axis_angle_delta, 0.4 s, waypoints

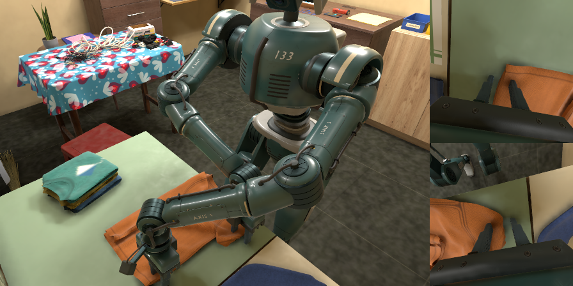R 342 156 16, 0 -1 -100, 0 100 -1, 39. L 577 110 15, 7 1 -100, 1 -100 -1, 34. Base. Camera 747 508 738, -52 -59 -61, -75 66 -1

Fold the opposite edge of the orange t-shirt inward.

right position: 0.0 0.0 -0.3; gripper: 2.0
left position: 0.0 0.0 -0.2; rotation: 0.51 0.85 0.11 0.1; gripper: 1.7
base: 0.0 0.0 0.0
